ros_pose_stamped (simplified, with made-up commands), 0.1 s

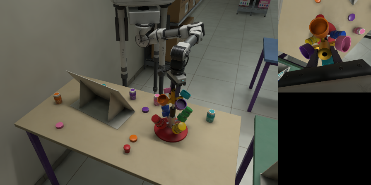R 750 103 278, 1 0 -100, -96 -26 -1, 39. Base. Camera 1608 -149 926, -80 6 -59, 9 100 -2
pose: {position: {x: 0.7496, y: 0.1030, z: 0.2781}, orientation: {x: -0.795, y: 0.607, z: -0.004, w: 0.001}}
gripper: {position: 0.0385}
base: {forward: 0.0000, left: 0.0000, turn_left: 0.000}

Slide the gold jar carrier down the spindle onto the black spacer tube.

pose: {position: {x: 0.7491, y: 0.1035, z: 0.2569}, orientation: {x: -0.794, y: 0.607, z: -0.003, w: 0.001}}
gripper: {position: 0.0002}
base: {forward: -0.0001, left: 0.0000, turn_left: 0.000}
